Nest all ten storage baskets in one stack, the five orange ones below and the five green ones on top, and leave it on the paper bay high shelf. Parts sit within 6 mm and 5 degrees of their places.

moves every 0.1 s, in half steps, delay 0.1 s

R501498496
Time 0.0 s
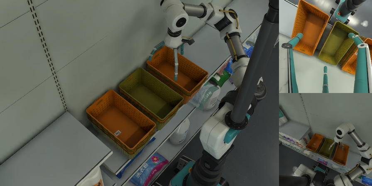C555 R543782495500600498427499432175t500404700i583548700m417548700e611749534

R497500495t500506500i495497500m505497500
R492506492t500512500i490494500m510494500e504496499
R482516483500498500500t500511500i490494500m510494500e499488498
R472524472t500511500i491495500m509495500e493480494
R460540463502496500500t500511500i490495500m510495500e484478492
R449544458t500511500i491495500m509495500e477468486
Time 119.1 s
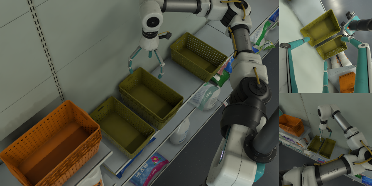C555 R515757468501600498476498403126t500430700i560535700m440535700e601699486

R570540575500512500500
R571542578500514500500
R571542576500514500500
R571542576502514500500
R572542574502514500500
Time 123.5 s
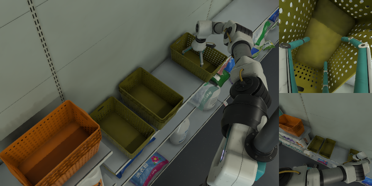C555 R593854556500600498431498427127t500430700i560535700m440535700e609727482

hold
R502492492
hold
hold
Rt500497500i503501500m497501500
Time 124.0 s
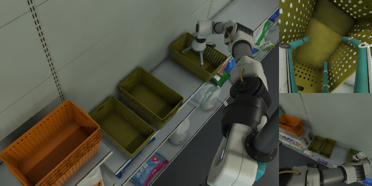C555 R593853556500600498431498427127t500430700i560535700m440535700e610726482

Rt500491500i508504500m492504500
Rt500486500i512507500m488507500
Rt500484500i514508500m486508500
Rt500484500i514508500m486508500
Rt500489500i510506500m490506500
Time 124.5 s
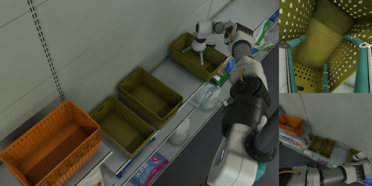C555 R593853556500600498431498427158t500414700i574542700m427543700e610727482

hold
Rt500494498i503504499m496504499
Rt500493497i503504498m496505498
Rt500492497i503505498
Rt500491497m497506498
Rt500490496i504506497m496506497
Rt500489496m496507497
Rt500488496i504507497m496508497
Rt500487496i504508498
R502486492t500486495i505508497m495509496
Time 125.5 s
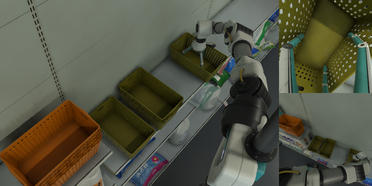C555 R593853556500600498431498427173t500408701i582545700m418545700e610726482

R502476492t500485494i505509497
R502456492500500498500t500484494i505510497m495510496
R502440490t500483494m495511497
R505418489i506511497m494511497
R507404487t500482493i506512496m494512497
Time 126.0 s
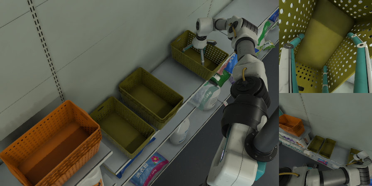C555 R593847556501600498431499427173t500408701i582545701m418545700e613721483

R507390489t500481492m494512496
R507384489500500500500t500479491i506512495m494513495
R505380489i506513495
R504378484t500478491m494514495
R496380474498496500500t500477491i506514495
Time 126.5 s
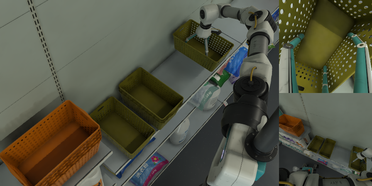C555 R594823555501600499431500427174t500409701i583545700m417545700e627708480

R485386461498494500500t500476490m494515495
R470398447498492500500t500475489i506515494
R459408434500490500500i506516494m493516494
R447422425500488500500i507516494
R440432421498488500500t500474489m493517494e521498489
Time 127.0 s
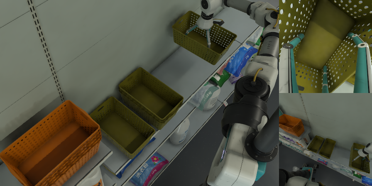C555 R589801545501600499435500424175t500408701i583546700m417546700e641702475

R434440417498488500500i507517494
R434444419498486500500m493518494
R434446419498486500500i507518494
R436448418498486500500t500474489m493519493
R435448415498486501500i507519493
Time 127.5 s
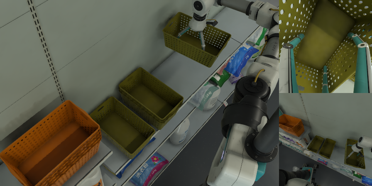C555 R575789528502600499443500418175t500409701i583546700m417546700e645701472

R433444413500486502500
R435444415500486500500m492519493
R436444418500486500500i507519493e481508512
R436446418498486500500i507520493m492520493
R434446419498486500500
